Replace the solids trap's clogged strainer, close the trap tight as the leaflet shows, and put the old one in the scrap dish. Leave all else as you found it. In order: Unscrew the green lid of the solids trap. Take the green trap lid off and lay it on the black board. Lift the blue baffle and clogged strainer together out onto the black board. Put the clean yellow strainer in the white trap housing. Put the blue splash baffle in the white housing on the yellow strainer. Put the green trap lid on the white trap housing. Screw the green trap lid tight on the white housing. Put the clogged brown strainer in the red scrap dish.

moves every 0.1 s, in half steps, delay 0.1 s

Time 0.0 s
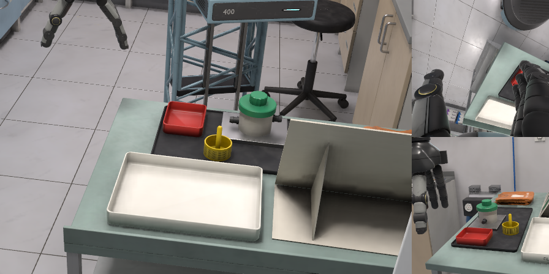C532 R441673630500600500597500526153t500408676i530590678m500590678r470590678e488551722

hold
Ri500503499r500503499
Ri500513494r500513494
Ri500520490r500520490
Ri500528482r500528482
Ri500522485r500522485
Ri500515489r500515489
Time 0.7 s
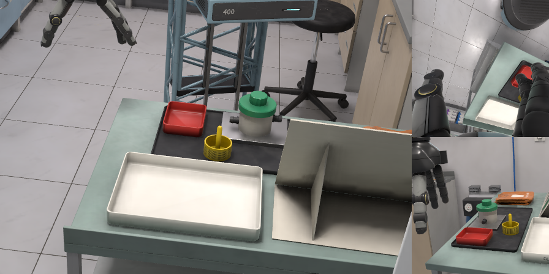C532 R441673630500600500597500526153t500407676i530613666m500590678r470613666e488551722

Ri500507494r500507494
hold
Ri500501499r500501499
R507500499500508500500t500504500m500497500
R516500499500520500500t500507500m500493500
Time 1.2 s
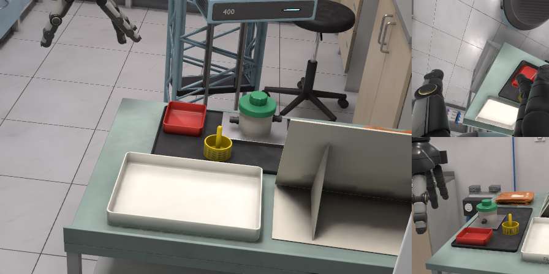C532 R442673630500600500597500525153t500407676i530621660m500590678r470621660e488551722

R534502498500540500500t500510500m500490500
R554504497500560500500t500511500m500490500
R564504494502574501500t500510499m500490499
R566504495502576501500t500508499m500489499
R565504497500576500500t500506499m500489499
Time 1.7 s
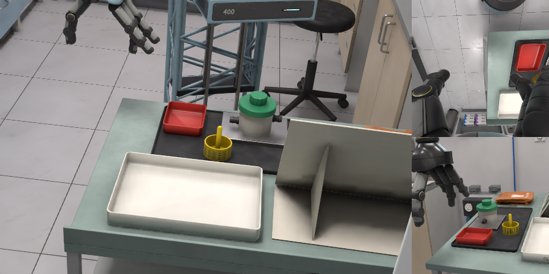C532 R454674629500600500597500475130t500422676i530623659m500575678r470623659e496548720

R566504495500576500500t500506500m500490500
R566504495500576500500t500507500m500490500
R566506495500576500500t500508500m500489500
R563502496500576500500t500509500m500488500
R564502494500574500500t500509500m500488500
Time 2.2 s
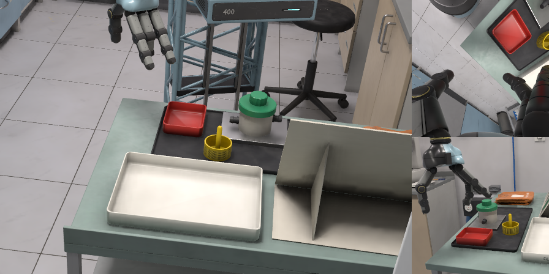C532 R472675628500600500556500417105t500431676i530623659m500559678r470623659e509545718

R562504494500574500500t500509500m500489500
R563506496500574500500t500509500m500495500
R563504496500574500500t500509500m500496500
R563504496498572499500t500509500
R563504496498572499500t500509500
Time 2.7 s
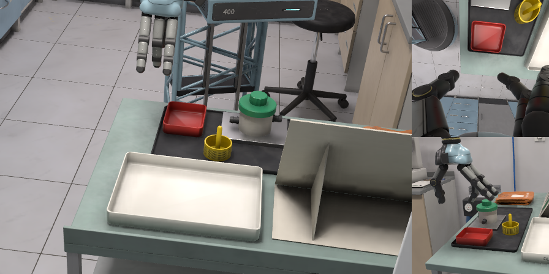C532 R489676626499600500488500401082t500443676i530623659m500547678r470623659e520543717

R562504495500574500500t500500499m500496500
R562504494501574498500t500509499i500499500m500482497r500499500
R564504494501574498500t500502500i500502498m500499500r500502498
R563504496500574500500m500501500
R563504496500574500500t500502501m500509502
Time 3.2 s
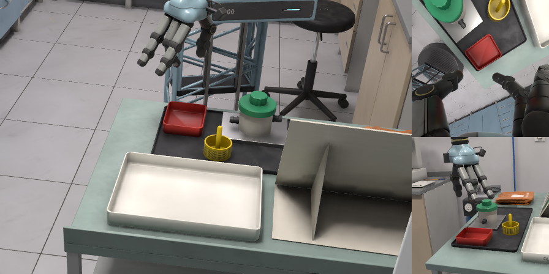C532 R506678625500600500427500432065t500451676i530620661m500538677r470620661e530542716

R562504495500574500500t500502500i500505496m500505501r500505496
R562504495500574500500
R564504494500572500500e529500500
R564506494500572500500i500501499r500501499
R562506495500574500500
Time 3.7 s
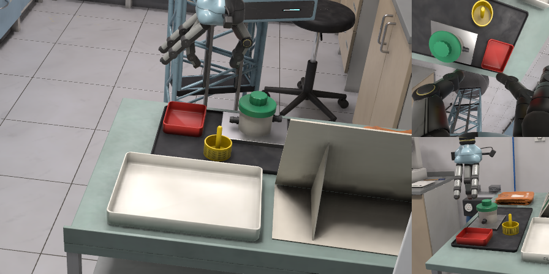C532 R523679624500600500400500496070t500452676i530625657m500545678r470625657e539541716

R563504496500574500500
R563504496500574500500
R562504495500574500500
R562504494500574500500
R564504494500574500500
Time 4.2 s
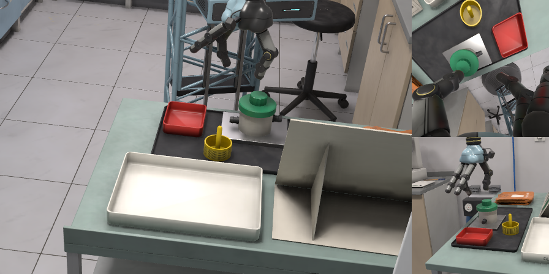C532 R540680622500600500421500562070t500452676i530625657m500545678r470625657e549542715

R561508497500570500500
R554514497500564500500
R537518497500544500500
R516520499500520500500
R504514502
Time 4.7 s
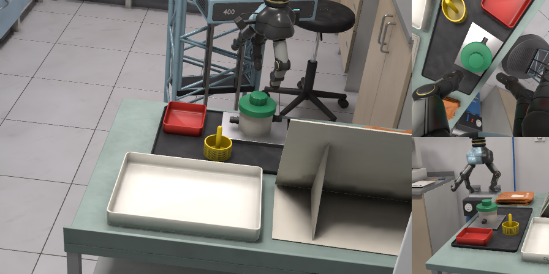C532 R553683621500600500465500594070t500452676i530625657m500545678r470625657e559544713

R500506500
hold
hold
R495502496
R492506490
R488512483
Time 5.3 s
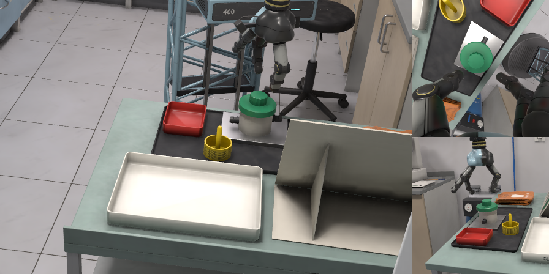C532 R553685621500600500465500594070t500452676i530625657m500545678r470625657e560545712

R485514480
R487512481
R491506487
R495502496
hold
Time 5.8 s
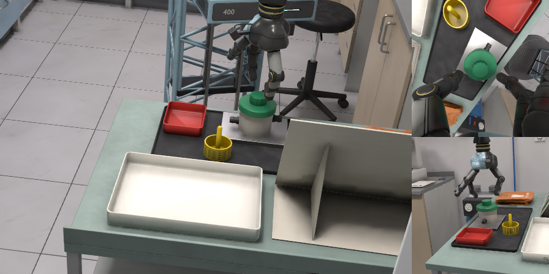C532 R550688617500600501465499594070t500452676i530625657m500545678r470625657e560547707

hold
R502512501t500502500m500498500
R502522501t500505500m500495500
R500532500t500509500m500491500
R499534502t500511500m500489500
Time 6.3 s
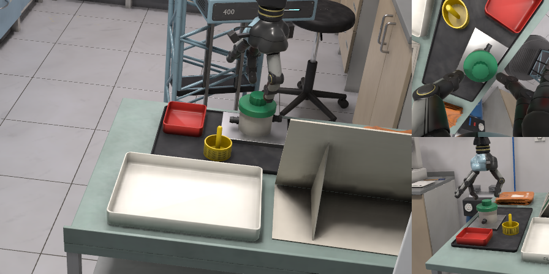C532 R550690617500600500465500594067t500454676i530625657m500544678r470625657e560548706

R499528502t500512500m500488500
R500516500t500512500m500488500
R500508500t500504500m500499500
Rt500506498i500497502m500490497r500497502
Rt500515495i500494505m500475491r500494505
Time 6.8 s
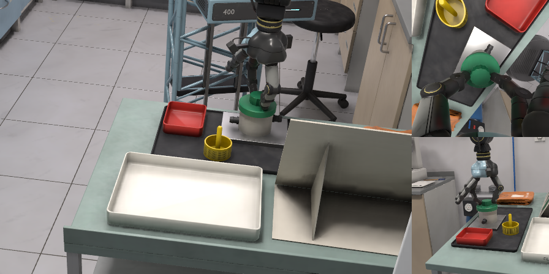C532 R550696617500600500465500594041t500467676i530625657m500531679r470625657e561550702

Rt500524491i500493506m500461483r500493506
Rt500525491i500492506m500461483r500492506
Rt500526491i500492506m500461483r500492506
Ri500492506r500492506
R498498499500498500500i500492505r500492505
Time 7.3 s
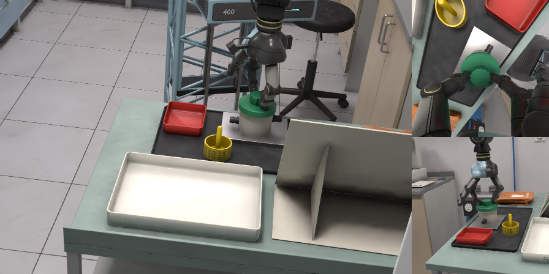C532 R550697617500600500465500594037t500468675i530615664m500528677r470615664e561550702

R498498499500486500500i500492505r500492505
R498498499500472500500i500492505r500492505
R498498499498454499500i500492505r500492505e476494500
R498498499498438499500i500492505r500492505
R498498499500422500500
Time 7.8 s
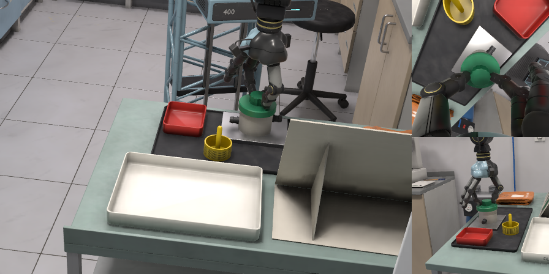C532 R550697617500600500448500586037t500469675i530604672m500529677r470604672e558550702

R501498498500410500500
R501498498500404500500
R498498499500404500500
R499498497500406500500e458498500
R501498498501406498500
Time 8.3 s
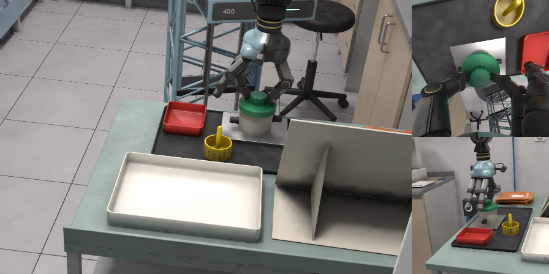C532 R550696617499600500402499521037t500469675i530598675m500529677r470598675e550549702

R499498497501406498500
R501498498499404497500
R501498498499404497500
R501498498500406500500
R501498498500406500500
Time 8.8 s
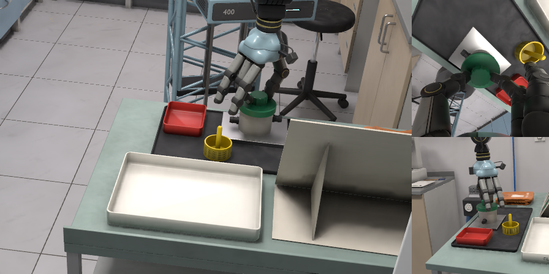C532 R550696617500600500422500438037t500469675i530598675m500528677r470598675e540549702

R501498498501406498500
R501498498501406498500
R503498499500406500500e460504495
R502498501500406500500
R502498501501406498500
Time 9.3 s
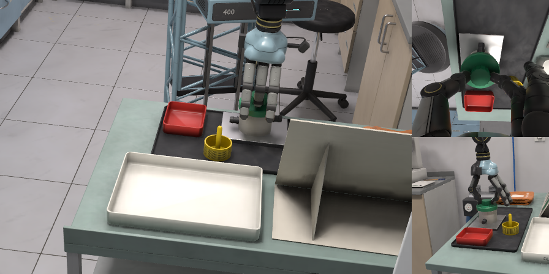C532 R550696617500600500499500400037t500469675i530598675m500528677r470598675e532549701

R502498501503406499500
R502498501502406501500
R502498501500408500500
R502498501501408498500
R499498502503406499500
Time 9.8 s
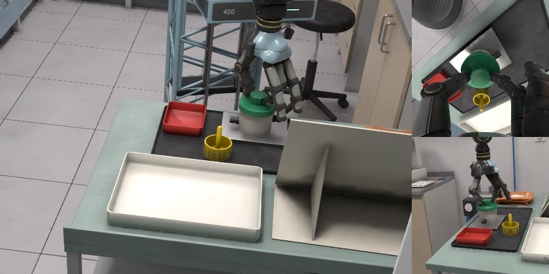C532 R550696617500600500577500436037t500469675i530598675m500528677r470598675e522551700

R499500502502404501500e454514494
R499500502500404500500
R499498502500404500500
R499498502500402500500
R499500502500402500500
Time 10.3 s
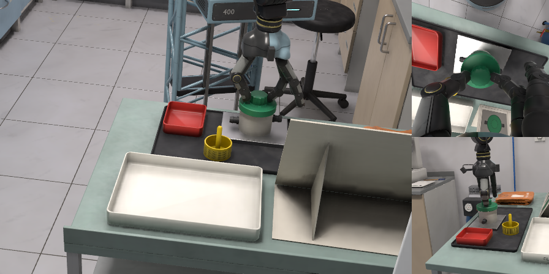C532 R550696616500600500598500521037t500469675i530598675m500529677r470598675e510555699

R499500502500402500500e449524492
R499498502502404501500
R497500501502404501500
R497500501500410500500
R497498501500424500500
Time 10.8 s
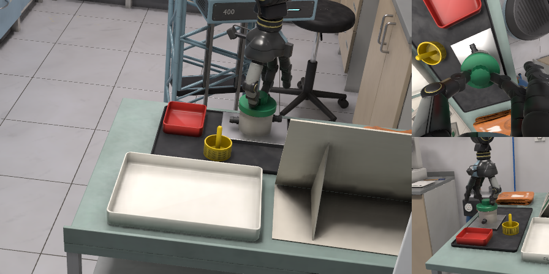C532 R550696617500600500542500591037t500469675i530598675m500529677r470598675e497561696

R498500499500448500500
R498500499500476500500
hold
hold
Rt500519494m500470489
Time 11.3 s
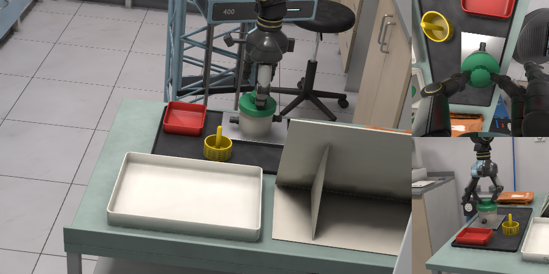C532 R550696617500600500502500600037t500469675i530598675m500529677r470598675e491565696

R497498501t500507498m500489497
Rt500499500m500500501
Rm500501500
hold
R498500499500506500500t500500499m500500499
R498500499500528500500t500498500m500502500e508494502
R500500500500552500500t500494500i500509495m500506500r500509495
R502498501500574500500i500515491m500507500r500515491
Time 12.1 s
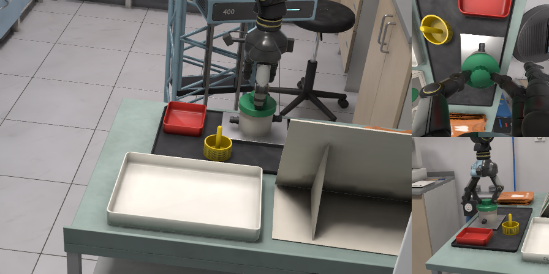C532 R550696617500600500511500599042t500466675i530598675m500532678r470598675e492564696

R502498501499588502500i500516490m500505500r500516490
R500498500499594502500i500514490m500501500r500514490
R500500500500596500500i500512491r500512491
R500500500500596500500t500499501i500510492r500510492
R500498500499594502500e541482508
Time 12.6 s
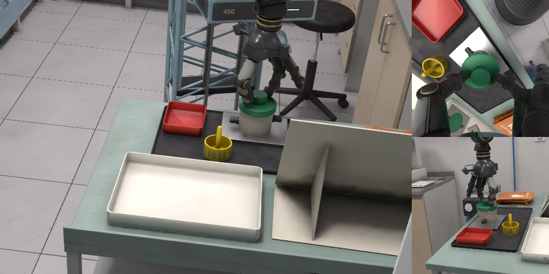C532 R550696617500600500580500560053t500461675i530618663m500537678r470618663e504557698

R500498500499594502500i500503497r500503497
R500500500500594500500
R500500500498594499500i500501499r500501499
R502498501500594500500i500504497r500504497
R500498500500594500500
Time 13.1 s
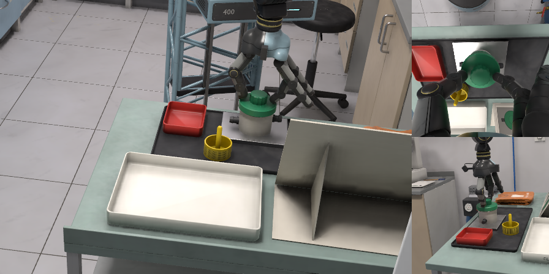C532 R550696617500600500597500475054t500460676i530622660m500537678r470622660e516553700

R500500500500594500500i500502498r500502498
R499500502500594500500
R500498500499594502500
R502498501499594502500
R502500501500594500500e530496503
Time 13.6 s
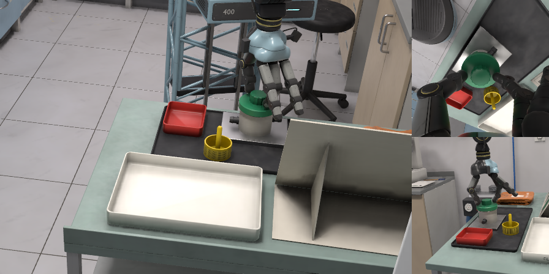C532 R550695617500600500540500408054t500460676i530625657m500537678r470625657e527550701

R500500500500594500500
R498500499500594500500
R502500501499594502500
R500500500499594502500
R500500500500594500500
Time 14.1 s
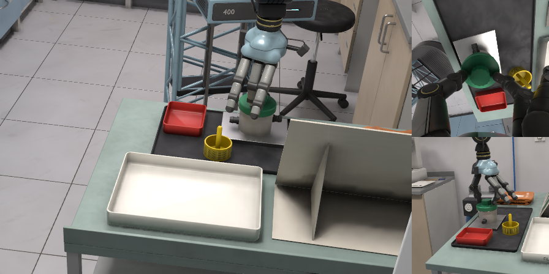C532 R550695617500600500453500412054t500460676i530625657m500537678r470625657e536549702

R500500500500594500500
R502498501500594500500
R502498501499594502500e527498504
R500500500499594502500
R500502500500594500500
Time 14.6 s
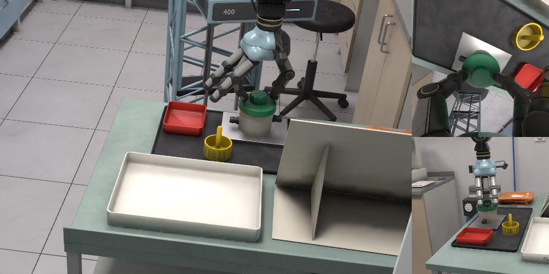C532 R550695617500600500402500482054t500460676i530625657m500537678r470625657e545548702

R502500501500584500500
R500500500500572500500
R500500500500548500500
R500500500500520500500
hold
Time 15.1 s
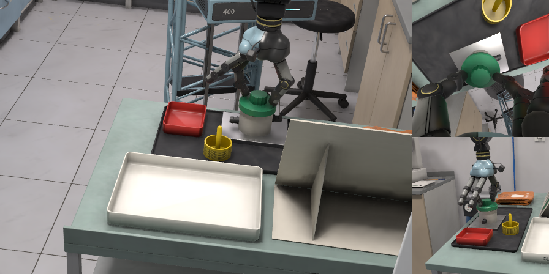C532 R550695617501600500414500551053t500460676i530625657m500537678r470625657e552549703

hold
Rt500501500
Rt500504500m500496500
R498502499t500508500m500493500
Rt500511500m500490500
R500500500500496500500t500503499m500496499
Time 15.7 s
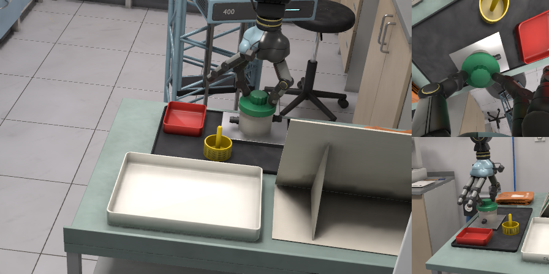C532 R550696617500600500415500552048t500463676i530625657m500534678r470625657e552549703

R500500500500474500500t500511497i500495504m500484495r500495504
R500500500500448500500t500519493i500493506m500469488r500493506
R500498500500424500500t500526490i500493506m500460483r500493506
R500498500500410500500i500492506r500492506
R500498500500406500500t500526490i500492506m500461483r500492506
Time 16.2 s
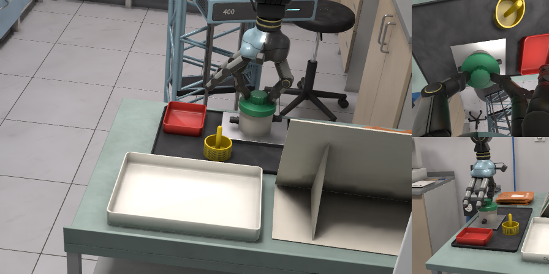C532 R550696617500600500402500519037t500469675i530619662m500529677r470619662e549549702

R500498500500406500500t500526491i500492506r500492506
R500498500500406500500i500492505r500492505e461500499
R500498500501406498500i500492505r500492505
R500498500501406498500i500492505r500492505
R500498500500406500500i500492505r500492505
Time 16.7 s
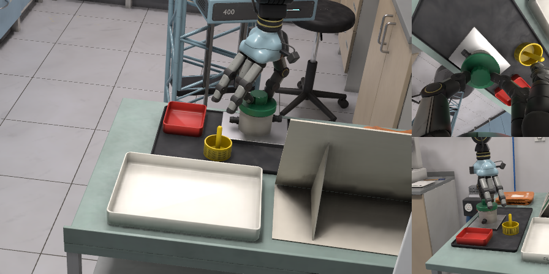C532 R550696617500600500424500435037t500469675i530607670m500529677r470607670e540549702

R500498500500404500500
R500498500501404498500
R500498500501406498500
R500498500501406498500
R500498500500406500500e459506494
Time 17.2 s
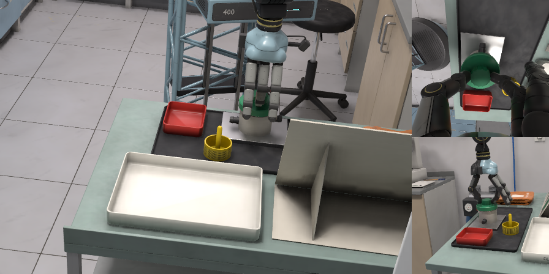C532 R550696617500600500504500400037t500469675i530599675m500529677r470599675e531549701

R501498498500406500500
R500498500500406500500
R500498500502406501500
R501498498502404501500
R501498498501404498500
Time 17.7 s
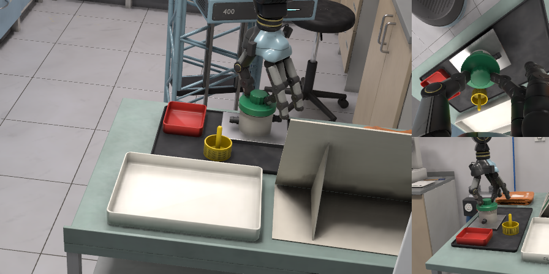C532 R550695617500600500580500440037t500469675i530599675m500529677r470599675e521551700

R500498500501406498500
R500498500500406500500e454516494
R501498498500406500500
R501498498500406500500
R501498498500406500500
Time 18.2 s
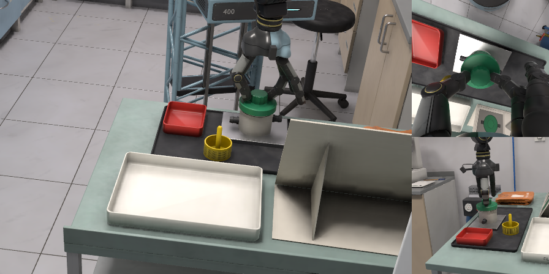C532 R550695617500600500597500526037t500469675i530599675m500529677r470599675e509555699

R501498498500404500500
R501498498500404500500
R501498498500406500500e450530490
R503500499500414500500
R500498500500428500500
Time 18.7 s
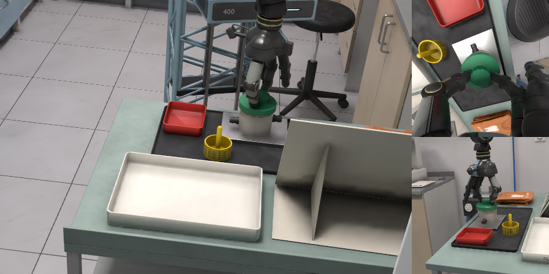C532 R550695617500600500539500592037t500469675i530599675m500529677r470599675e497561697

R501498498500452500500
R501500498500480500500
R500500500500496500500
hold
Rt500524491m500462484
